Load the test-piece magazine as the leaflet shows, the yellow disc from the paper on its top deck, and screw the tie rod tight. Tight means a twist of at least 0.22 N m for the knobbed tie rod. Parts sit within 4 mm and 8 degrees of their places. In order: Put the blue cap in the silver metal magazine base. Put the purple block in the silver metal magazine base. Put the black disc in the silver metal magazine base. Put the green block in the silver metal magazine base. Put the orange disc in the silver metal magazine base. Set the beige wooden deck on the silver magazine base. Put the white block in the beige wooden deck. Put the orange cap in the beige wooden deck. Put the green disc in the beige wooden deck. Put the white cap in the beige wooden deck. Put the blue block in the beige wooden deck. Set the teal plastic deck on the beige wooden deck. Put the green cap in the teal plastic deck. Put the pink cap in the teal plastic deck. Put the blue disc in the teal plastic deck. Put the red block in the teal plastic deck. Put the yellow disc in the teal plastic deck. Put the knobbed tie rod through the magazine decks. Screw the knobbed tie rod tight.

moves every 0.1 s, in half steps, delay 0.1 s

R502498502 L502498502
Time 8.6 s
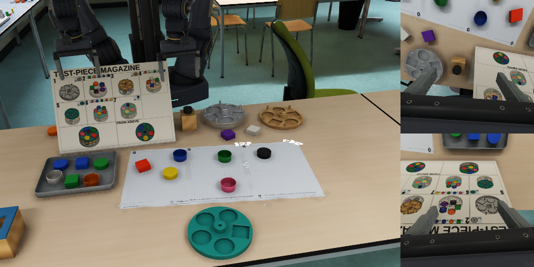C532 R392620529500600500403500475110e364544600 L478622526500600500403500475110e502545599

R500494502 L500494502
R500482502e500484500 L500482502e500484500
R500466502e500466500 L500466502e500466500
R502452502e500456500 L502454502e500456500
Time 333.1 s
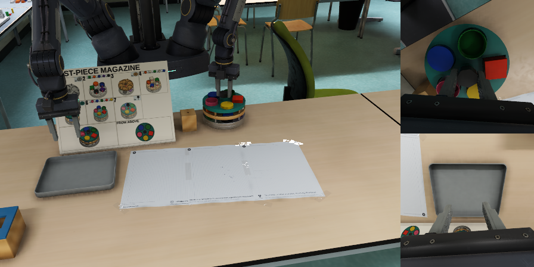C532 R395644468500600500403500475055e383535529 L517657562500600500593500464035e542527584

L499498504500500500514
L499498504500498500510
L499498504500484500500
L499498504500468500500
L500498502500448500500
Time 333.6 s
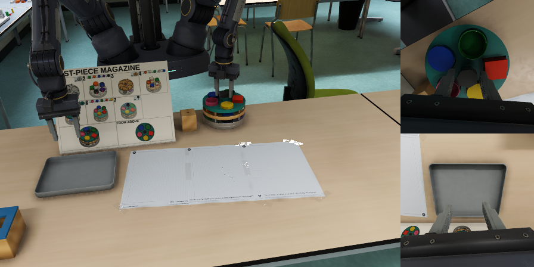C532 R395644468500600500403500475055e383535529 L517657562500600500595500468045e542527584

L500500500500432500500
L500500500500416500500
L500500502500404500500
L500498502500400500500
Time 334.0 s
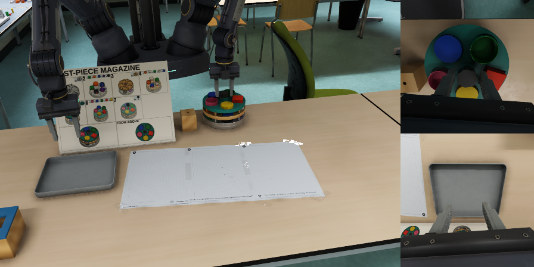C532 R395644468500600500403500475055e383535529 L517657562500600500599500516045e540526583

L498498502500396500500
L498498502500398500500
L498498502498398500500
L500498502500400500500
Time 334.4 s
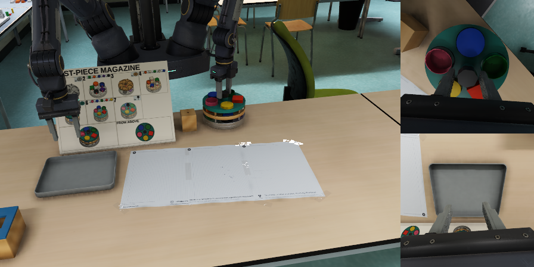C532 R395644468500600500403500475055e383535529 L517657562500600500560500580045e536525581

L500500502500398500500
L500500500500396500500
L498500502500398500500
L500500502500398500500
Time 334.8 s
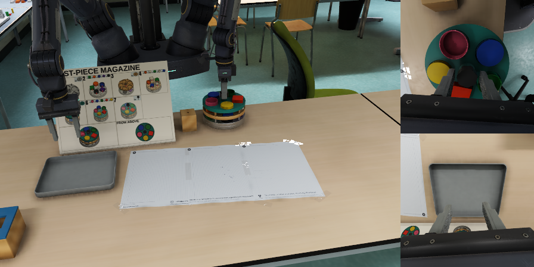C532 R395644468500600500403500475055e383535529 L517657562500600500490500600045e530523578

L500500502500400500500
L500500502500398500500
L500500502500396500500
L500500502500398500500
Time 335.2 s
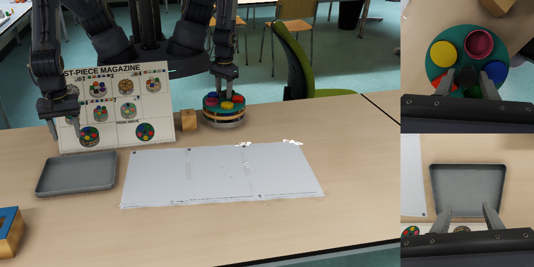C532 R395644468500600500403500475055e383535529 L517657562500600500424500565045e523521575

L500498502500400500500
L502498502500398500500
L502500502500400500500
L500500502500400500500
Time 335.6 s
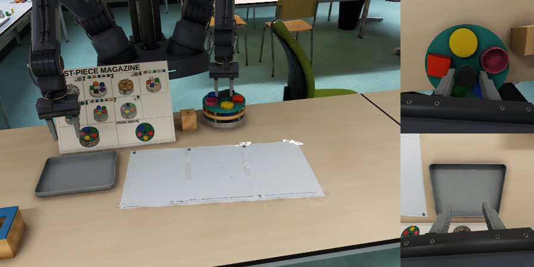C532 R395644468500600500403500475055e383535529 L517657563500600500400500494045e518521572

L498500502500400500500
L498500502500400500500
L500498502500398500500
L500498502500398500500
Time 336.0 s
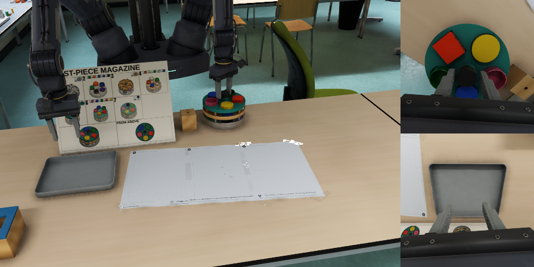C532 R395644468500600500403500475055e383535529 L517657563500600500432500427045e514521570

L500500502500402500500
L500500500500410500500
L502498500498424500500
L502498500498442500500
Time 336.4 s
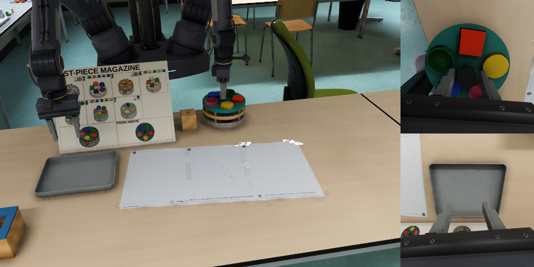C532 R395644468500600500403500475055e383535529 L517657562500600501498501400045e512521569

L500500502500460500500
L500500502500478500500
hold
hold
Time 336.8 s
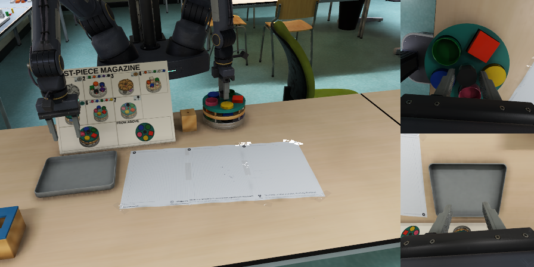C532 R395644468500600500403500475055e383535529 L517657562500600500530500405045e510521569

L500500502500500502496
hold
hold
L502498502500502500496
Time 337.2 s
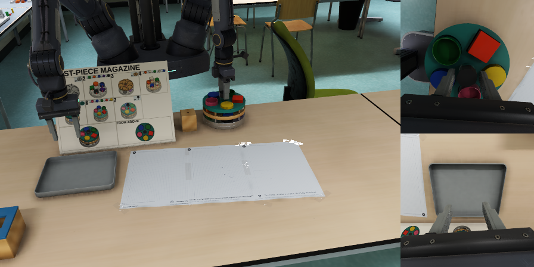C532 R395644468500600500403500475055e383535529 L517657562499600500531500405045e511521569

hold
L500500500500500500496
L500500500
L500500500498500500496
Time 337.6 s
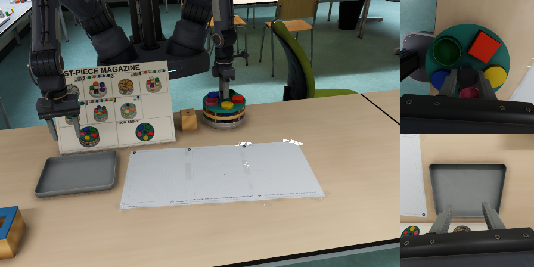C532 R395644468500600500403500475055e383535529 L517657563499600500530501405035e511521569

hold
hold
L500500500500502500500
L500500500500512500500
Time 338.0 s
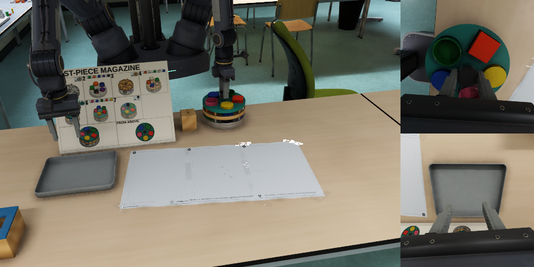C532 R395644468500600500403500475055e383535529 L517657563499600500530500405035e512521569

L500500500500526500500
L500500500500538500500
L500500500500546500500
L500500500500550500500
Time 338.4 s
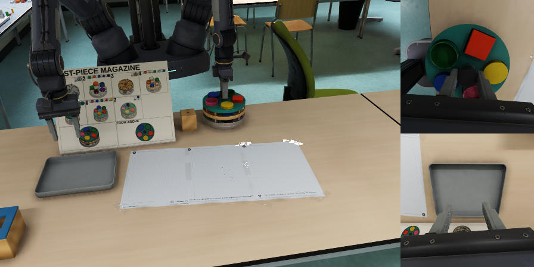C532 R395644468500600500403500475055e383535529 L517657563499600500511500401035e512521569

L500500500500552500500
L500498500500550500500
L500498500500550500500
L500498500500550500500
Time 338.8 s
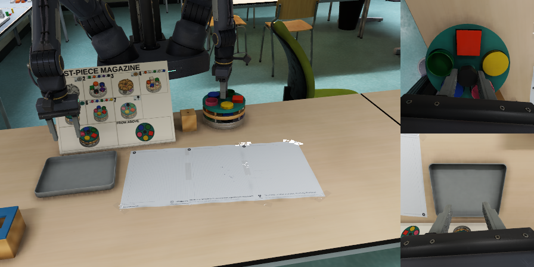C532 R395644468500600500403500475055e383535529 L517657563500600500475500403035e513521570

L500500500500550500500
L498500500500550500500
L498500498500550500500
L498500498498546500500
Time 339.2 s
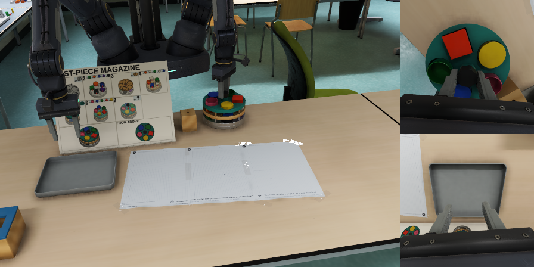C532 R395644468500600500403500475055e383535529 L517657563500600501444501417035e514521570

L500498498498536500500
L498498498498522500500
L498498498
hold
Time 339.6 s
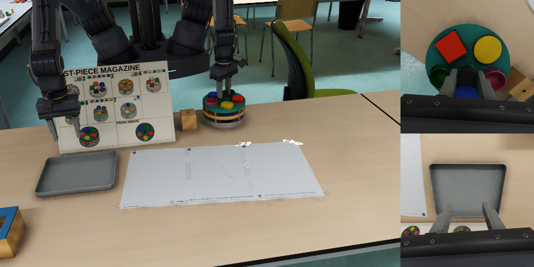C532 R395644468500600500403500475055e383535529 L517657563500600500428500430035e515521571

hold
L498498498500504500504
hold
L498498498500508500500
L498498498498514500500
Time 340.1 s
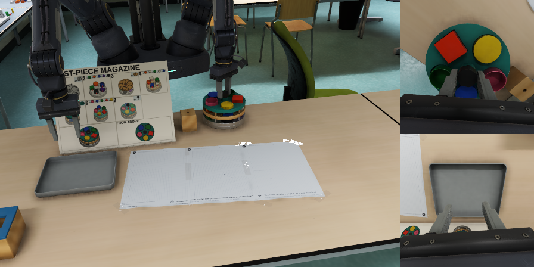C532 R395644468500600500403500475055e383535529 L517657563500600501428501431035e515521570

L498500498498518500500
L498500498500522500500
L498500500500524502500
L498498500500522502500
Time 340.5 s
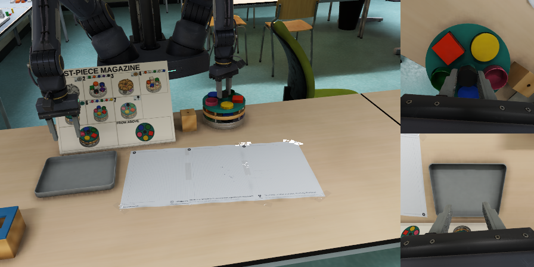C532 R395644468500600500403500475055e383535529 L517657563500600501420501440035e515521571

L498498500498520500500
L498498500498518500500
hold
hold
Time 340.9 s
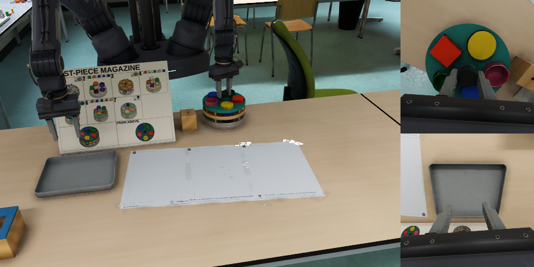C532 R395644468500600500403500475055e383535529 L517657563500600500414500449035e515521571

L498498500500506500515
hold
hold
hold
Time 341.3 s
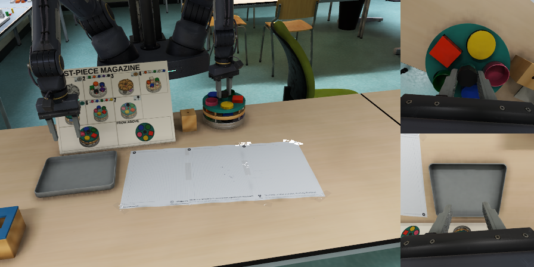C532 R395644468500600500403500475055e383535529 L517657563500600501413501450035e515521571

hold
hold
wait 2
L499492504
L499480504
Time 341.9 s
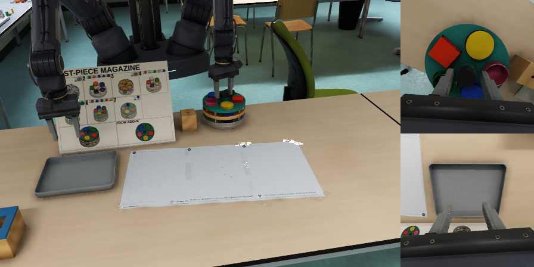C532 R395644468500600500403500475055e383535529 L517657563500600500413501451050e515521571

L503464505e511472547
L509450504500500500508
L525436497500508500500
L543430490500518500520
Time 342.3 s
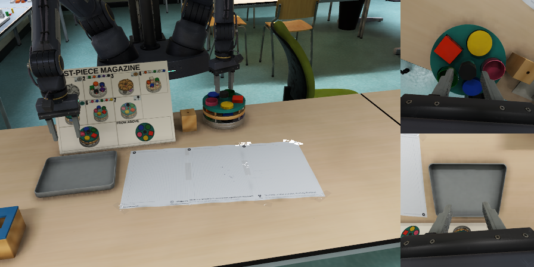C532 R395644468500600500403500475055e383535529 L518650563500600500413500451050e517515580

L562450484500528500500
L575470481500534500528
L581482482500536500500
L583484484500538500509
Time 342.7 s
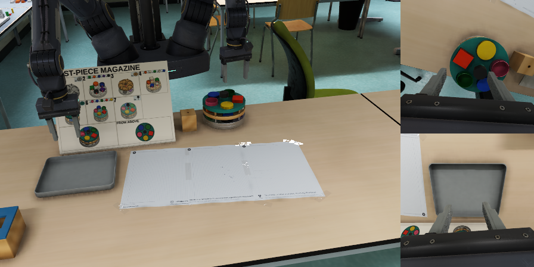C532 R395644468500600500403500475055e383535529 L530639560500600500405500468082e524511596

L582488490500538500500
L581490492500538500508
L583490494500536500500
L582492496500536500506
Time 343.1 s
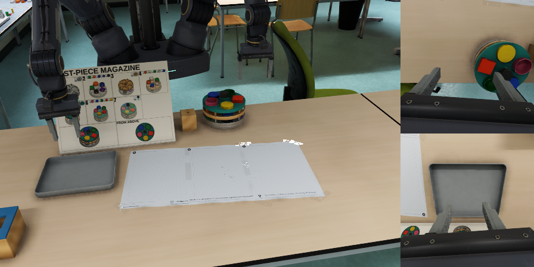C532 R395644468500600500403500475055e383535529 L548636557500600500400500496099e531514599

L582494498500536498500
L580496500500536498504
L565498501498530500500
L553500501498524500500
